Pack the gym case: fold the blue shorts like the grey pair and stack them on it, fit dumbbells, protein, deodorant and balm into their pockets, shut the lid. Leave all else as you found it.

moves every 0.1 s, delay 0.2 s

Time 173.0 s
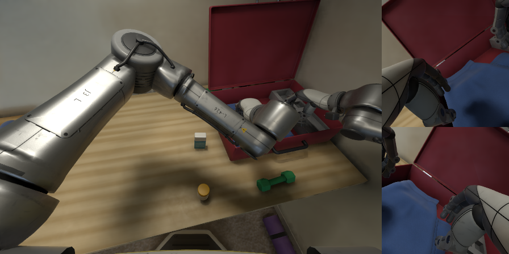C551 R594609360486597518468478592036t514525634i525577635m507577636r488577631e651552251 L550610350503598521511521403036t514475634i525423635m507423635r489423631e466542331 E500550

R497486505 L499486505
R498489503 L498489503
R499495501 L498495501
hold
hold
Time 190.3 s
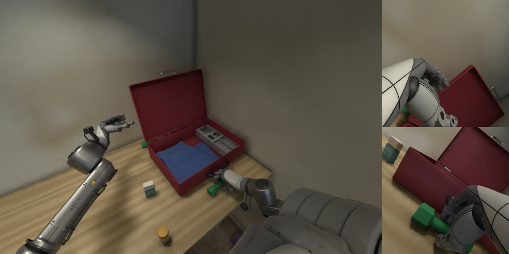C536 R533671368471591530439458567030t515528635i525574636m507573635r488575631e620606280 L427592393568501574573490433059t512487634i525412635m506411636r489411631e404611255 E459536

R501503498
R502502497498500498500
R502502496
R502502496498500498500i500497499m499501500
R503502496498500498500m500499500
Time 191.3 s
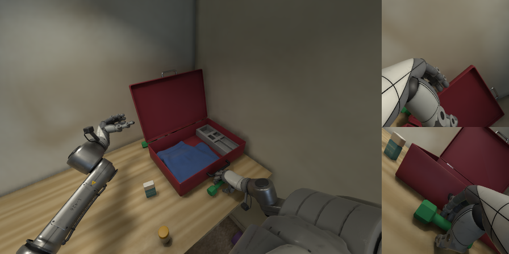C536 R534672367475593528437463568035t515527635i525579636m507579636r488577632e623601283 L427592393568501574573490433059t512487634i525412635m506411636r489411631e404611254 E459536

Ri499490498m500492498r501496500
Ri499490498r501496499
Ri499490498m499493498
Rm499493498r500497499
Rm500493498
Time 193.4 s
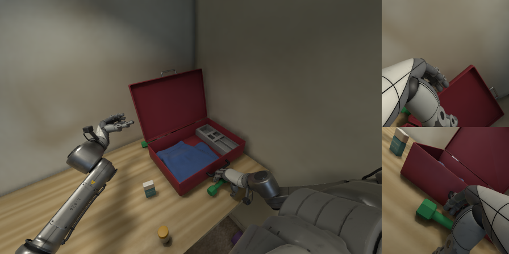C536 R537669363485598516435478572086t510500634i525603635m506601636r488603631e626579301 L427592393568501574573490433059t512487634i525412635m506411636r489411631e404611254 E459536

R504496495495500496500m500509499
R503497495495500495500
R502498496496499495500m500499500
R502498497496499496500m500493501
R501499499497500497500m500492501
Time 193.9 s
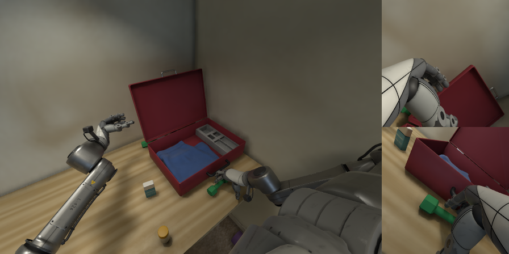C536 R540668360493599507433490574104t509491633i525611635m506619634r488611631e624568311 L427592393568501574573490433059t512487634i525412635m506411636r489411631e404611254 E459536

R500500499498500498500
R498501500
R498502501
R498503502
R498504501
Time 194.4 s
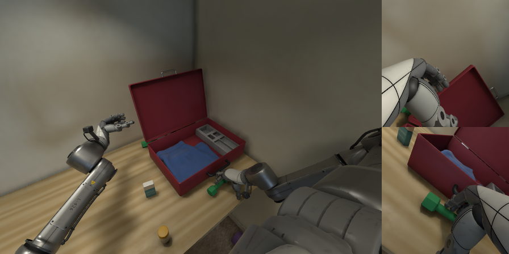C536 R540669360498600502433497574104t509491633i525611635m506611635r488611631e622563317 L427592393568501574573490433059t512487634i525412635m506411636r489411631e404611254 E459536

R499504500
R500504500
R500505499i500499500m500499500
R499505499
R500505499m500498500
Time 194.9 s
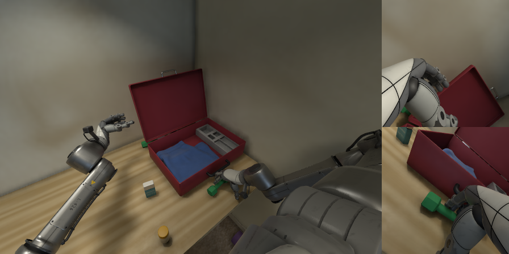C536 R539671361497600503433496574104t509491633i525611635m506612635r488611631e621566318 L427592393568501574573490433059t512487634i525412635m506411636r489411631e404611254 E459536

R500505498
R500505498i500498501r501500500
R501503499
R501501499i500496501r501499500
hold
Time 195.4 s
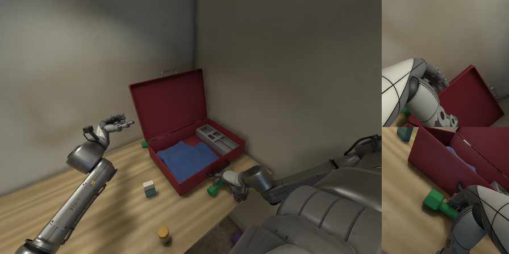C536 R539674361497600503433496574104t509491633i525613635m507611635r488612631e621569317 L427592393568501574573490433059t512487634i525412635m506411636r489411631e404611254 E459536

Ri499495502m500498501
Ri499495502
Rt500503501r499499501
Rt501506501i500497501m500501500r499499500
R500500498t501506500i500499500
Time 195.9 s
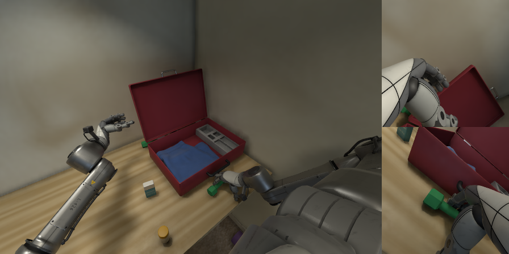C536 R539674361497600503432496574104t509491633i525613635m507610636r489612631e621570316 L427592393568501574573490433059t512487634i525412635m506411636r489411631e404611254 E459536

R500500499500500500500
Rt501503499
R501499499500500500500t501505500m500502499r500501500
R500499499t501507500
R500499499501500500500t501507500
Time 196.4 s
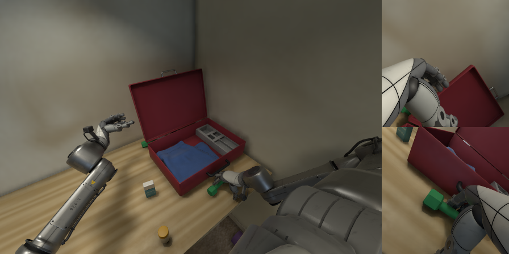C536 R538674362496600503433495574097t510498633i525613635m507609636r488611631e621570316 L427592393568501574573490433059t512487634i525412635m506411636r489411631e404611254 E459536

R500499500502500501500t501506500
R499499501502500501500t501505500
R499499501501500501500t501505501
R498499501501500501500t501505501
R498498502502500502500
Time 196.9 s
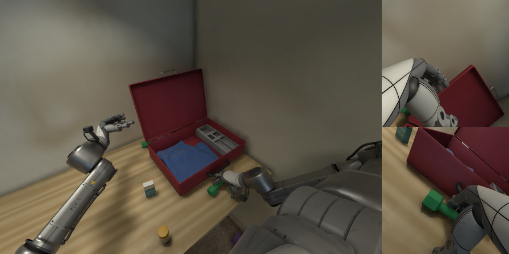C536 R538674362495600506433492574086t512507633i525611635m507609636r488612631e622572314 L427592393568501574573490433059t512487634i525412635m506411636r489411631e404611254 E459536

R498499502502500502500
R498499503502500502500i500503499
R497499503503500502500
R497499503503500502500t501504500
R497500504503500502500t501504500
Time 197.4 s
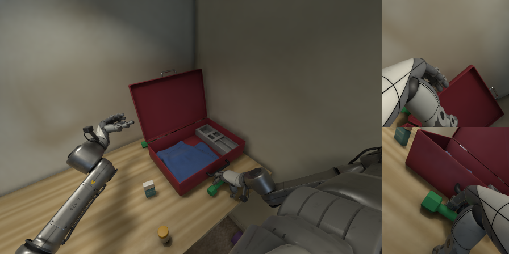C536 R538673363492599508433489573083t512508634i525608636m507606636r488612631e623575312 L427592393568501574573490433059t512487634i525412635m506411636r489411631e404611255 E459536

R497500504503500503500
R497500504
R497501503503500502500t500510500i500498501m499501499r500498501
Rt502527498i499489503m499496499r500496501
Rt504544492i499478503m499490498r500494501
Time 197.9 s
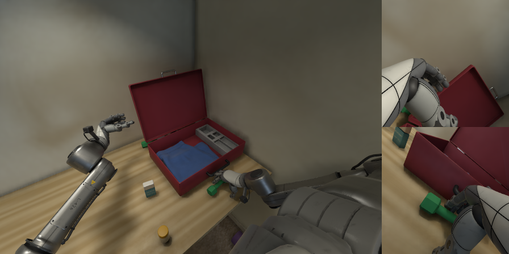C536 R537673364490599510434485573085t511506634i525609636m507604637r488612631e624578309 L427592394568501574573490433059t512487634i525412635m506411636r489411631e403611255 E459536

Rt504546488i499475503m499489499r500494501
Rt502532488i499480501m500487498r500494501
R499500500t501521491i499476494m500484498r500495500
Rt499510496i499478493m500486497
Rt498508497r500497499
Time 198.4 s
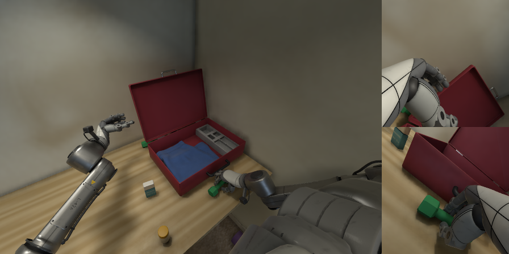C536 R536673364488598513434482573020t520554624i524588639m506590635r489603633e624581305 L427592393568501574573490433059t512487634i525412635m506411636r489411631e404611255 E459536

Rt501520492i499474492m500480497r500496499
Rt501521490i499475493m500482497r500495500
R501501498t501522489r500494500
R502501497t502522488m499482496r500494500
R503501496t502522488r500494499
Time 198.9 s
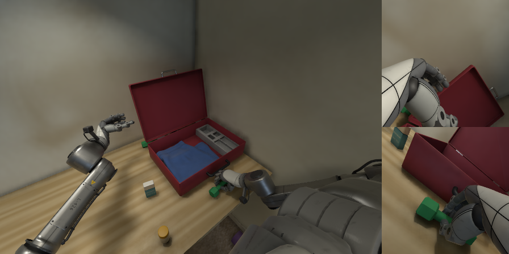C536 R536673364488598513434482573012t520555625i524583636m507584635r489597632e624580306 L427592393568501574573490433059t512487634i525412635m506411636r489411631e404611255 E459536

R503501495t502522487r500494499
R504502494t502523486r500493499
R505502493t502523485r500493499
R506502493t502523484r500493500
R505503494t503524483
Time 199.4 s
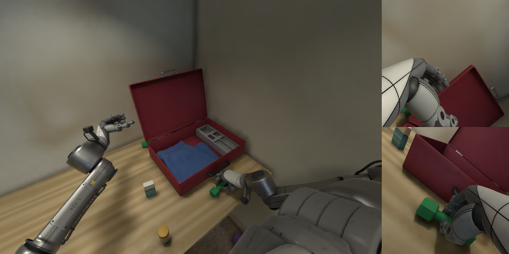C536 R537672363488598513434482573013t520556627i524584636m506585636r489587631e625580305 L427592393568501574573490433059t512487634i525412635m506411636r489411631e404611254 E459536

Rt503524483
Rt503524483
Rt503524483m500481495r500494499
Rt503525483
Rt502521486i499477495m500483497r500495499
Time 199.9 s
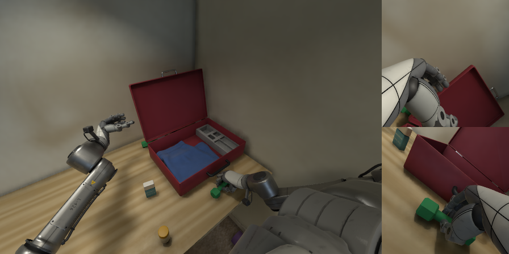C536 R538672362488598514434481572012t520556627i524584636m506585636r489586631e626580303 L427592393568501574573490433059t512487634i525412635m506411636r489411631e404611254 E459536

Rt501509495i500490499m500493499r500498500
R502503497499500500500t500500499i500501500m499500500r500501500
R502504498t500499500
R501504498500500501500m499500500r500501500
R500503499t498489505i501500499m500499500
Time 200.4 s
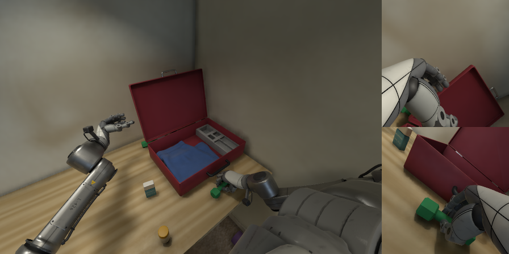C536 R538672362487598514433481572014t520555627i524586636m507586636r489587631e626581302 L427592393568501574573490433059t512487634i525412635m506411636r489411631e404611254 E459536

R500502500500499501500t496485507i501496499m500497500
R499501500501499501500t497494504i500491499m500494499r500498500
R499501500501499501500t500508497i499486498m500492498r500497500
R499500499501499501500t500512494i499488498r500497500
R499500500501499502500t496479503i500493500m500491500r500489500
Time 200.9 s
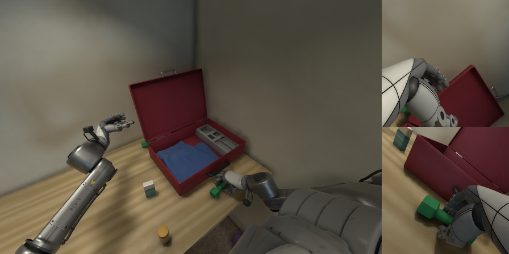C536 R538674363485598515433479571027t517543632i525586636m506587636r489588631e626584300 L427592393568502574573490433059t512487634i525412635m506411636r489411631e404611254 E459536

R498500500t495472504i501494500
R498500500502500501500t495470504i501495501m501494501
R499500500502500501500t497483502m500499500r500498500
R500502499t498486502i500501500
Rt498487502m500501500
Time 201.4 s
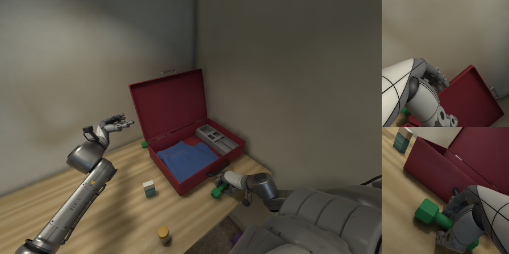C536 R536674364483597517433476570027t516532633i525575635m506576635r489577631e625587298 L427592393568501574573490433059t512487634i525412635m506411636r489411631e404611254 E459536

Rt498487502
Rt498486502
Rt497485502
hold
Rt497484502
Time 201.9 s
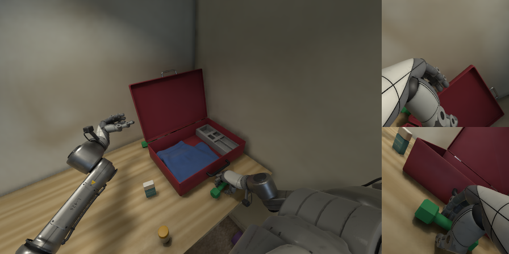C536 R536673365482597517433475570031t515529633i525576635m507576635r489577631e625588297 L427592393568501574573490433059t512487634i525412635m506411636r489411631e404611255 E459536

Rt497484502
Rt497486502
R501501499t499497501i500496500m500496500r500496500
R499499500t500500501m500495500r500495500
R498498502t500502501i500496500m500495500r500495500
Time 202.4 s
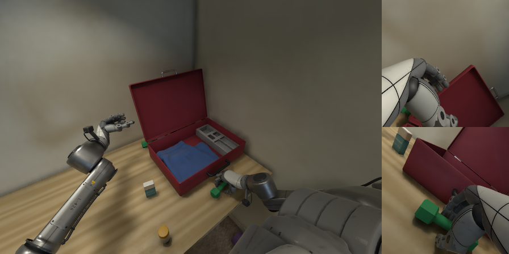C536 R536673365482597517433475570032t515528633i525576635m507576635r489577631e625588297 L427592393568501574573490433059t512487634i525412635m506411636r489411631e404611255 E459536

R497498503t500503500i500502500m500500499r500501500
Rt501505500m500502500
Rt501505500m500502500
hold
Rt501504500
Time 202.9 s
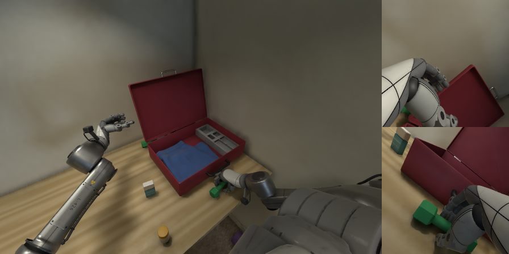C536 R535673366482597517433475570029t515530634i525575635m507575635r489575632e625587299 L427592393568502574573490433059t512487634i525412635m506411636r489411631e404611254 E459536

Rt501504500
Rt501504500
Rt501503500
Rt501503500
Rt500503500
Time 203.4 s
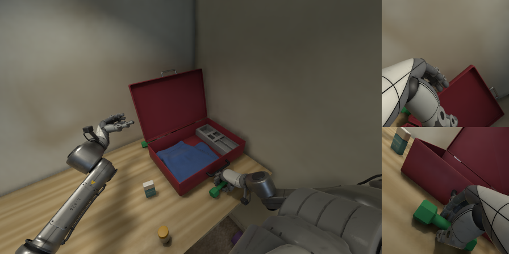C536 R535673366482597518433475570023t516537634i525576635m507575636r489576631e625587299 L427592393568501574573490433059t512487634i525412635m506411636r489411631e404611254 E459536

Rt500503500
Rt500503500
Rt500501500i500499500
Rt502518493i499489498m500493498r500497499
R500499499t504534483i498479494m499488496r500495499
R500500499t506542475i497475491m499485494r500493498
R500500499t505540476
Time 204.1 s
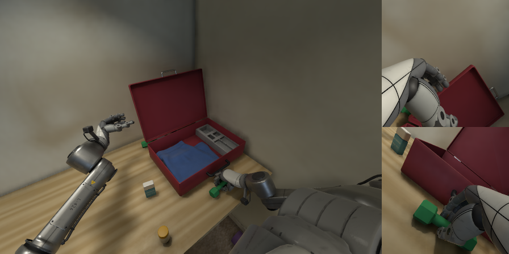C536 R535673366482597518433475570016t517542634i525574635m507574636r489575631e625587299 L427592393568501574573490433059t512487634i525412635m506411636r489411631e404611254 E459536

Rt505540476i497475491m500485495
R500500499500500500500t505540476
Rt505540476
Rt505540476
Rt505540476m499485494
Rt505540476
Rt505540476
Rt505540476
Rt505540476
Rt504540476
R500498499t504540476
R501496498t504540476
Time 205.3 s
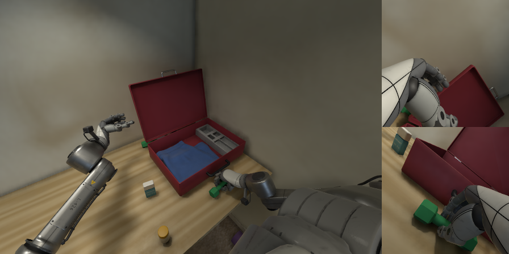C536 R535673366482597518432475569014t517543633i524573635m506574635r489574631e625588299 L427592393568501574573490433059t512487634i525412635m506411636r489411631e404611254 E459536

R502491496t504540476
R502486495t504540476r500495499e504486503
R502483494t504540476
R503482494t504540476
R502482494t504540476
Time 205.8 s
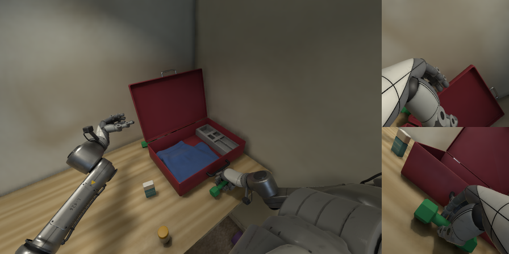C536 R536670364482597517433475569014t517543633i524574635m506573635r488573631e626585298 L427592393568501574573490433059t512487634i525412635m506411636r489411631e404611254 E459536

R503484495t504540476
R502487496t503540476
R502490497t503540476
R501494497t503540476
Rt503540476
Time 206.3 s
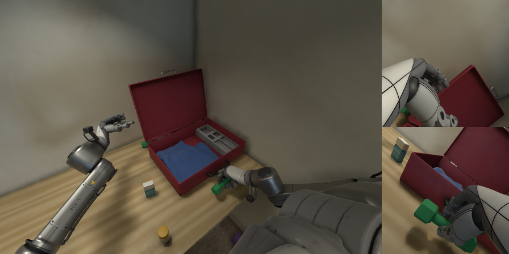C536 R537663363482597517433475570014t517543633i524574635m506573635r488573631e628577298 L427592393568501574573490433059t512487634i525412635m506411636r489411631e404611254 E459536

Rt503540476
Rt503540476
Rt503540476
R500496499t503540476
R500494499t502540476
R499490500t502539476
R499486501501501500500t502539476
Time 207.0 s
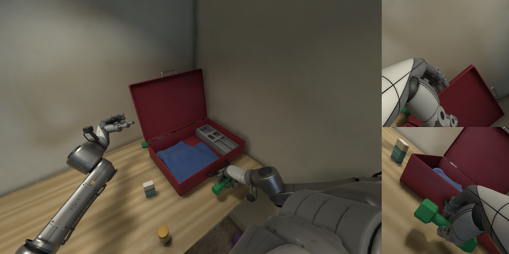C536 R537662362482597517433475570014t517543633i524574635m506573635r488573631e628576298 L427592393568501574573490433059t512487634i525412635m506411636r489411631e404611254 E459536

R498482501501502500500t502539477
R498479500500502500500t502539477e499479512
R497475502500503499500t502539477
R497474504501503499500t502539477
R496477505501505500500t502539477
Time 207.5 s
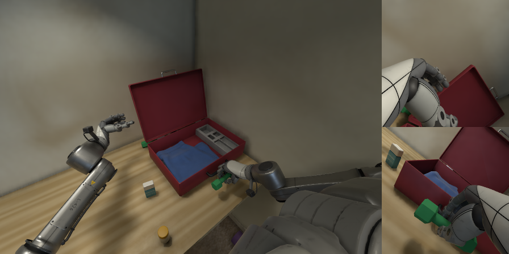C536 R536654364483597518434475571014t517543633i524573635m506573635r488573631e629569301 L427592393568501574573490433059t512487634i525412635m506411636r489411631e404611254 E459536

R496480506501508500500t501539477
R496483509502511500500t501539477
R496485512503513500500t501539477
R497487515503515500500t501539477e492499516
R499488517502516500500t501539477r500495499
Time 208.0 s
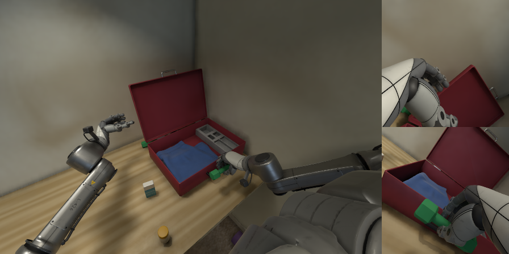C536 R535644368486597522445474580014t517543633i524573635m506573635r488573631e627559308 L427592393568501574573490433059t512487634i525412635m506411636r489411631e404611254 E459536

R501489519502516500500t501539477
R502490520503516501500t501539477
R503490521503515501500t500539477e491511513
R503491522503515500500t500539477
R504492524503516500500t500539477
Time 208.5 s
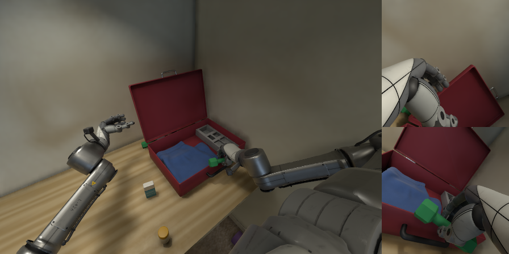C536 R535640379492595529471470591014t517543633i524573635m506573635r488573631e623562314 L427593393568501574573490433059t512487634i525412635m506411636r489411631e404611254 E459536

R505493524503516500500t500539477
R505494523503516500500t500539477
R505495523503516500500t500539477e486520513
R504495523503515500500t500539477
R504496523503515499500t500539477
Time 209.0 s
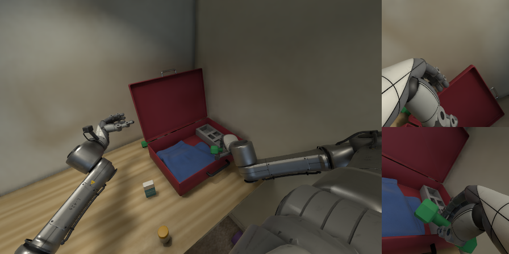C536 R538637393501594534499466594014t517543633i524573635m506573635r488573631e618570320 L427592393568502574573490433059t512487634i525412635m506411636r489411631e403611254 E459536

R504498523503516499500t499539477
R504498525503516498500t499539477
R505499527503515498500t499539477m501486494
R506500529504515498500t499539477
R507500529504515498500t499539478e474521517
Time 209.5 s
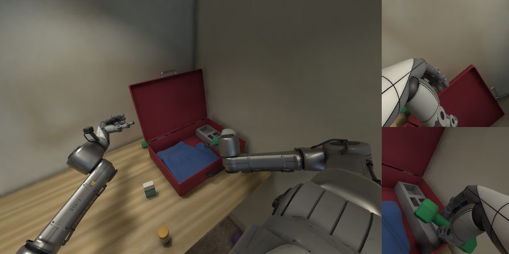C536 R541637407512593536525462589014t517543633i524573635m506573635r488572631e609583327 L427593393567502574573490433059t512487634i525412635m506411636r489411631e404611254 E459536

R508499529503515498500t499539478r500495499
R508499529503516498500t499539478
R508499528504516498500t499539478
R509501525504515498500t498539478r501494499
R509501522504515498500t498539478e470511515
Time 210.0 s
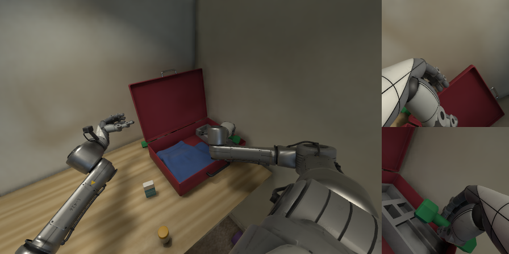C536 R546638423525590535548457577014t517543633i524573635m507573635r488572631e596593335 L427592393567502574573490433059t512487634i525412635m506411636r489411631e404611254 E459536

R509501518503515498500t498539478
R508501514503513498500t498539478r500494498
R507504510503509498500t498539478
R507506507502506499500t498539478m499486495
R507511504t498539478
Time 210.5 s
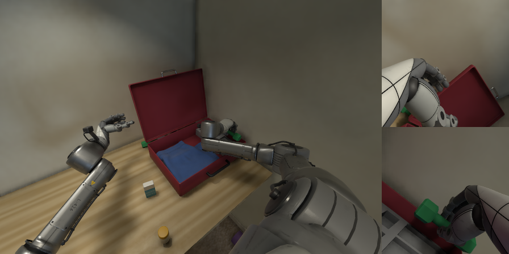C536 R552641434537588531564452560014t517543633i524573635m507573635r489572631e582599341 L427592393567502574573490433059t512487634i525412635m506411636r489411631e404611253 E459536

R506515502t498539478
R505515501t498539478
R504512500t498539478
R502507500t498539478
R501503499t498539478
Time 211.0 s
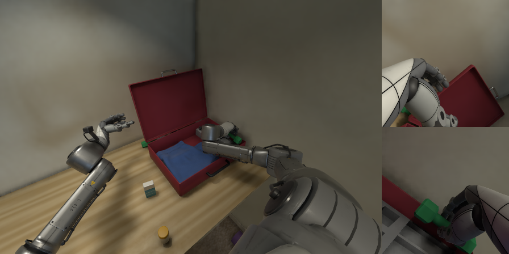C536 R555649437538587530566451557014t517543633i524573635m507573635r489572631e578603341 L427592393568502574573490433059t512487634i525412635m506411636r489411631e404611253 E459536

Rt498539478
R500498498t497539478
Rt497539478
Rt497539478
R500497498t497539478
Rt497539478
Rt497539478
R500498497500500499500t497539478
R500499497t497539478
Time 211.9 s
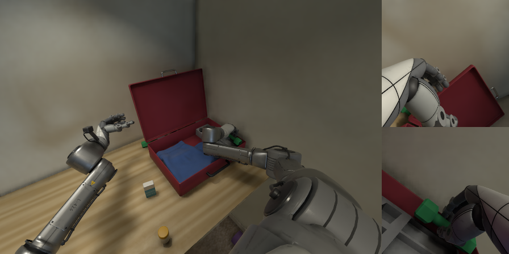C536 R556651437538587530566451557014t517543633i524573635m507573635r489572631e577604341 L427592393568501574573490433059t512487634i525412635m506411636r489411631e404611253 E459536

R500501497t497539478i499476491
R500502497499501499500t497539478
R500503497t497539478
R499503498499500499500t497539478e494500503
R500503498t497539478i497478492
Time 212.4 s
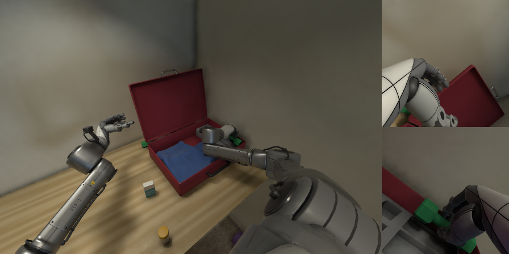C536 R556653436539587529566451557014t517542633i526573635m507573635r489572631e577605340 L427592393568501574573490433059t512487634i525412635m506411636r489411631e404611253 E459536

R500502498500500499500t497539478
R500502498t497539478
R499502498t496539478i497477492
R499503498t496539478
R499503498t496539478
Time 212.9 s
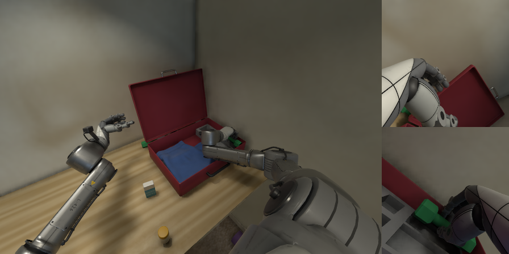C536 R556656436541587528565451557014t517542633i526572635m507573635r489572631e575605341 L427592393568502574573490433059t512487634i525412635m506411636r489411631e404611253 E459536

R500501498t496539478
R500499497500500500500t496539478
R500498497t496539478
Rt496539478
Rt496539478
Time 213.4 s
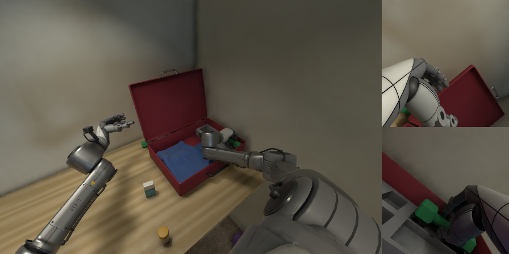C536 R556659436541587528565451557014t517542634i526572635m507572635r489572631e575607340 L427592393568502574573490433059t512487634i525412635m506411636r489411631e404611253 E459536

Rt496539478
Rt496539478
Rt496539478
Rt496539478
Rt496539478
Rt496539478
Rt496539478
Rt496539478
Rt496539478
Rt496539478
R500496499t496539478
R501496500t496539478
Rt496539478
Rt496539478
Rt496539478
Rt496539478
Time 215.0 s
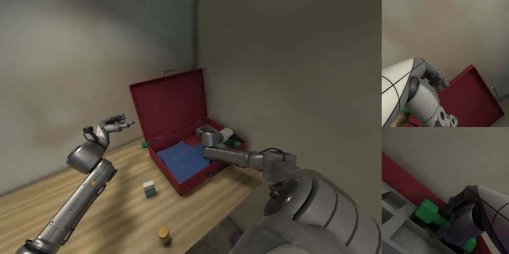C536 R556658437541587528565451558014t517542634i526572635m507572635r489572631e575606340 L427592393568501574573490433059t512487634i525412635m506411636r489411631e404611253 E459536

Rt496509495i500499500m500499500r500499500
Rt497481499i500499500r500499500
Rt497483498i500499500r500499500
Rt497482498r500500499
R500500498t499494500i500501500m500501500r500501500
Rt500503502
Rt501507502
